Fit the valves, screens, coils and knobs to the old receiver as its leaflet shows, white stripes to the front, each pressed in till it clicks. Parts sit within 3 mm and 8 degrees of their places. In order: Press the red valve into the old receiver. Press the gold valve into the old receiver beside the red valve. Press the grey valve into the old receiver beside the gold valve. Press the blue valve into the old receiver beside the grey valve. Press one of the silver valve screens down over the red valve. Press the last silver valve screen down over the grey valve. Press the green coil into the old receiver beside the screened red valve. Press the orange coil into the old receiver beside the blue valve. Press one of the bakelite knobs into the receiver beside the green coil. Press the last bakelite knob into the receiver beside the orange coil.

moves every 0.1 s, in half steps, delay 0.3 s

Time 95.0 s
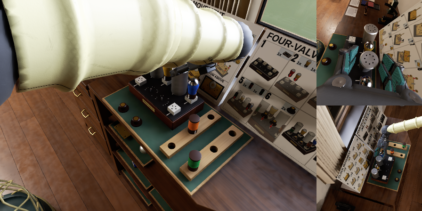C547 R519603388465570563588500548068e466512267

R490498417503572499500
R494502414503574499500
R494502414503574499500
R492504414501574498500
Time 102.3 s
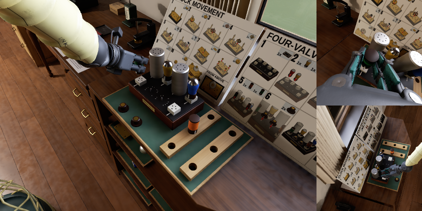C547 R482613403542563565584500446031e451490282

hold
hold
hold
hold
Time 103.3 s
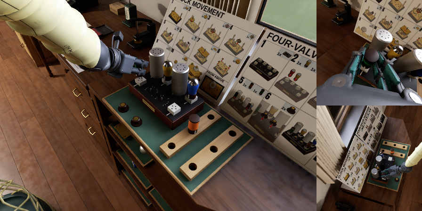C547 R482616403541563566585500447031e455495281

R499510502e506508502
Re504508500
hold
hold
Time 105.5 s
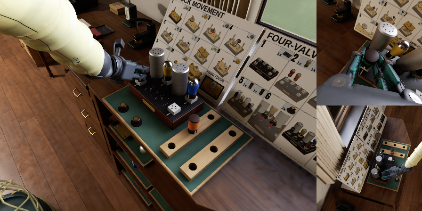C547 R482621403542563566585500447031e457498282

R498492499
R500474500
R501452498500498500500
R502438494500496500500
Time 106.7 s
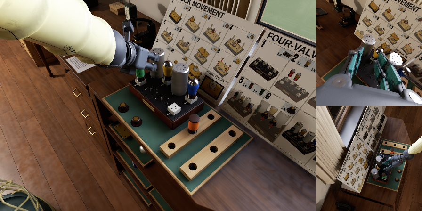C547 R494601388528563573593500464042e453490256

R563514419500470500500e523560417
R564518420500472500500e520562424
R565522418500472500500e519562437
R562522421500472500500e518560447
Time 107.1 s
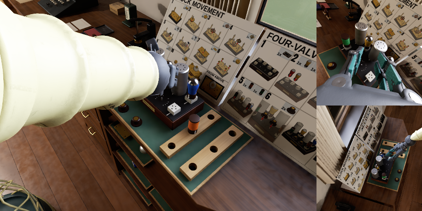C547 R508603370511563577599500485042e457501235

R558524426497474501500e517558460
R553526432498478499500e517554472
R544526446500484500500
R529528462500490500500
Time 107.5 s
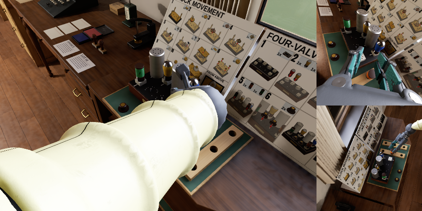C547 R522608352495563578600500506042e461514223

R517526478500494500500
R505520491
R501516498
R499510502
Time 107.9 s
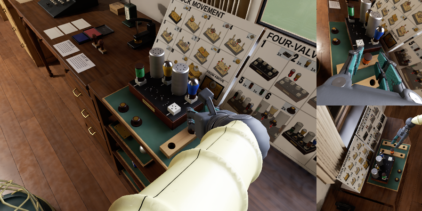C547 R529614343488563577599500515042e464522220

R499504502
hold
hold
hold
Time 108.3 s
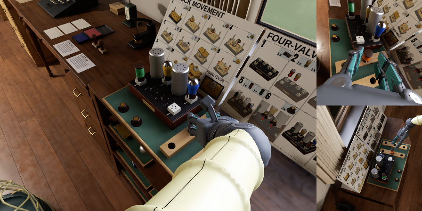C547 R530617342488563577599500515042e465524220

hold
R497498501
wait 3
R496510511500500500510
R492524521
R491538529
R492546531
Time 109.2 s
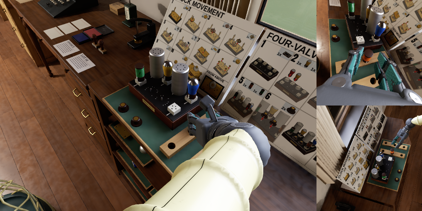C547 R529617343488563577599500515042e465524221

R493546529
R495540526
R496530518
R496520511
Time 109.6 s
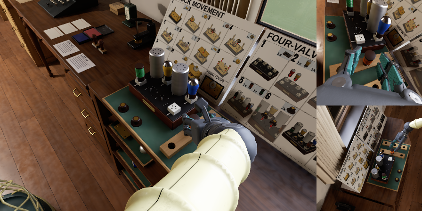C547 R528626350488563577599500515052e468528226

R498512506
R499508504
hold
hold
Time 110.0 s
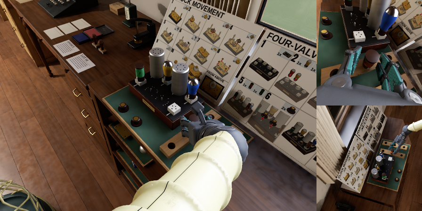C547 R527632352488563577599500515052e470531229

hold
R499500502500500500460
R499500502500500500460
R497500501500500500460
R498498499500500500469
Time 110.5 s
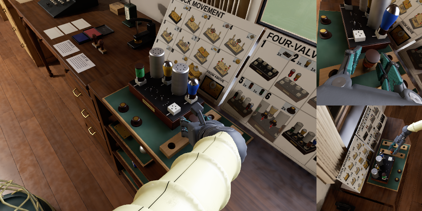C547 R527632353488563577599500515052e470532229

hold
hold
hold
hold
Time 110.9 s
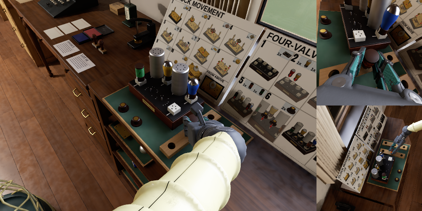C547 R527632353488563577599500515030e470532229

R499488502
R499474502500502500500
R497462503498510499500e488474487
R493454506498520499500e481460482
R485448516500544500500e472434489
R479450526500566500500
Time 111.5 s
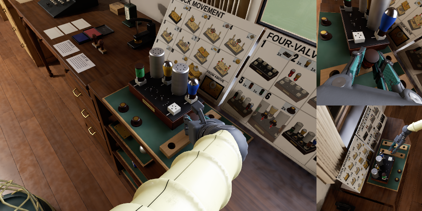C547 R527629353489563577599500514030e469529228

R472454530499576497500
R468458533498578499500
R467462532500578500500
R467468532498578499500
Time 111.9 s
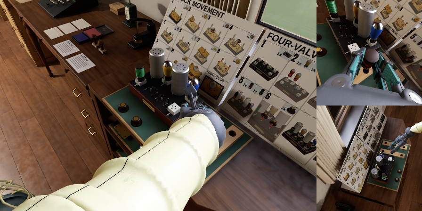C547 R524619357518563576597501477030e462512229

R465474532498576499500
R465480532498572499500e452424657
R469496527498558499500
R477512521498540499500
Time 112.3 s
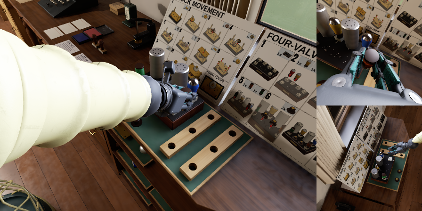C547 R518611363556563554569501428030e454492252

R489522511498522499500
R497524503
R499516502
R499508502
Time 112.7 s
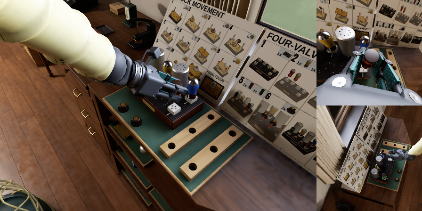C547 R512611368572563530538501407030e449486274

hold
R498502499
hold
hold
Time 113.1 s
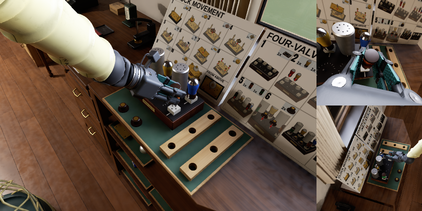C547 R512614368572563528536500407030e450488275

hold
R501508503
R501516503
R501518503
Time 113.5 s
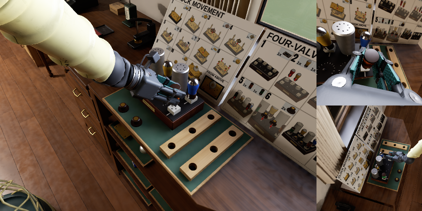C547 R512615368572563528537500407030e451488275

R499512502503498499500
R497510501
R498510499500500500500
hold
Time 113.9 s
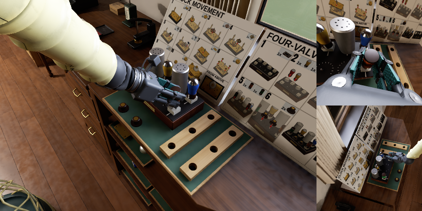C547 R512618369572563529537501407030e453491275

R499502502
hold
hold
R500504500
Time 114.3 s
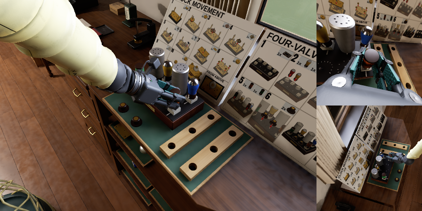C547 R512619369572563529537500407030e454492275

R500508500
R499510502
R499508502
R500508500
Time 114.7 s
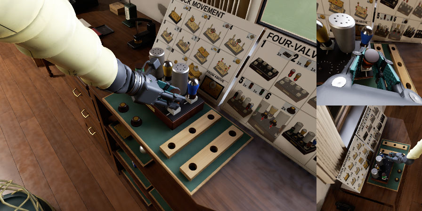C547 R512620369572563529537500407030e454493275

R500510500
R499510502
hold
hold
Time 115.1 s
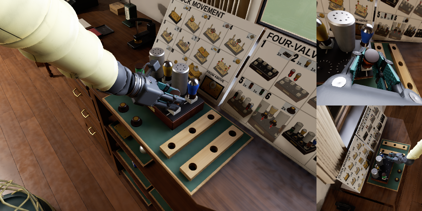C547 R512621369572563529537501407030e455494275

R500506500
R500502500
R499500502e495494507
R499498502
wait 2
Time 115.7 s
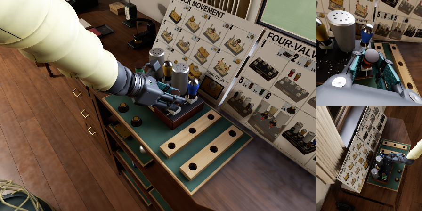C547 R512621369572563529537501407030e454493276

R499498502500500500514
R499498502500500500511
hold
R500498500
R500488500
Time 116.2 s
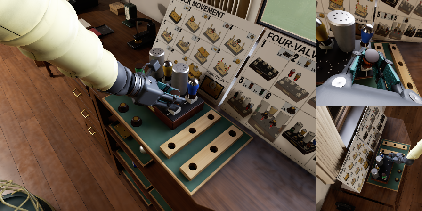C547 R512621369572563529537501407037e454493276

R500472500
R496450500500498500500
R491434501499496502500
R480434503499494502500e458446486
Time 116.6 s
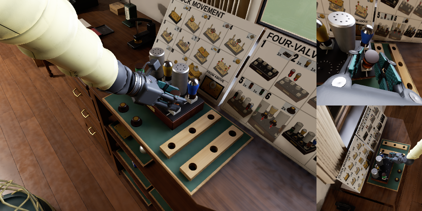C547 R512619369572563529537501407042e453491275

R463448507497490501500e459452489
R439472514497486503500e470466489
R417496516498482506500e482480491
R404516517498480506500
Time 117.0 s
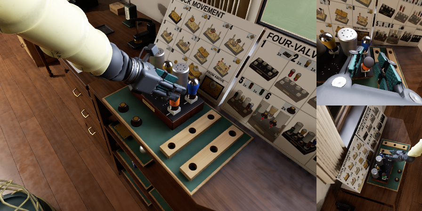C547 R509606369571563532540501409042e445481272

R399532520496478505500
R401544520495476507500
R403552519495476507500
R413560516496478505500
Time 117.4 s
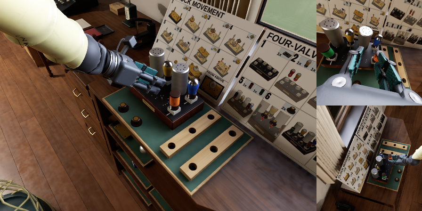C547 R490606373564566540553500415042e443479271

R423564516496480505500e531540525
R444562513499484504500e532542523
R463556507499488504500
R482544502499492502500
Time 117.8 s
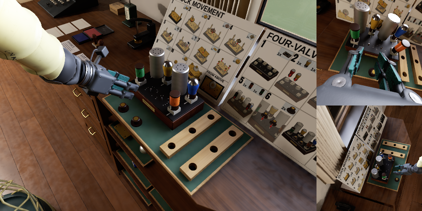C547 R470618376554570547566499425042e448485275

R494530500
R498518499
R499512502
R499506502
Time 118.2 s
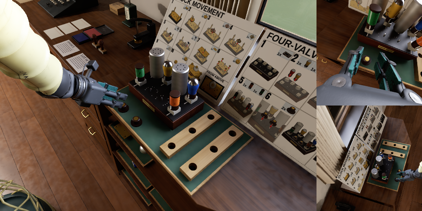C547 R464629378549571550572500430042e454493278

R500502500
hold
hold
hold
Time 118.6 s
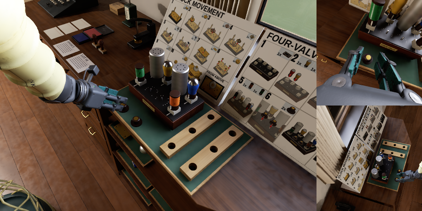C547 R464631378549571550572500430042e455495278

R509512510500500500506
R518522520
R521526523
R517522517
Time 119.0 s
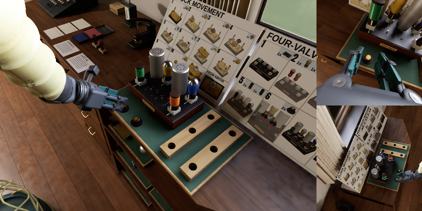C547 R464632378549571550572500430046e456496279

R509516510
R506510507
hold
R499502502
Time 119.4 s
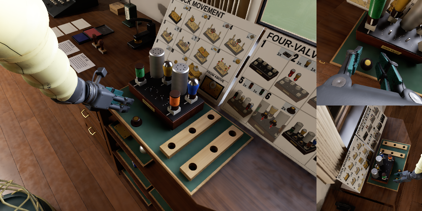C547 R468637382549571550572500430048e458501282

R498500499
hold
hold
hold
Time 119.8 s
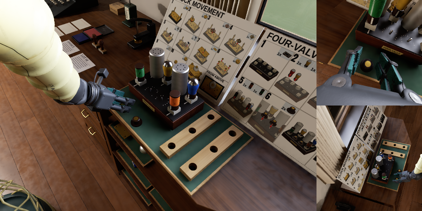C547 R468638383549571550572500430048e459502283

R500500500500500500460
R500500500500500500460
R500500500500500500460
R499498502500500500468
Re495494509
hold
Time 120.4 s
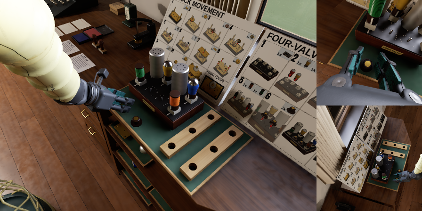C547 R469638383549571550572500430025e459502283

R498500499
hold
hold
hold
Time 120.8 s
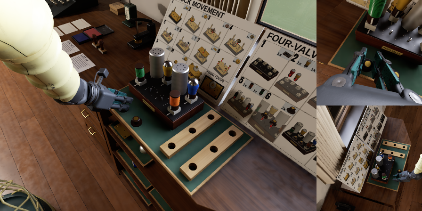C547 R468638383549571550572500430024e458501284

R499480502
R502458501
R506434502500502500500
R511420506
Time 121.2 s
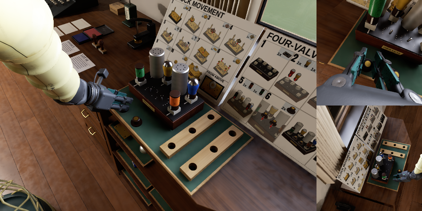C547 R468638383549571550572500430024e458500283

R526414512500504500500e440422495
R542420518e438428505
R559440526498504499500e454454515
R572462531498504499500e474478524
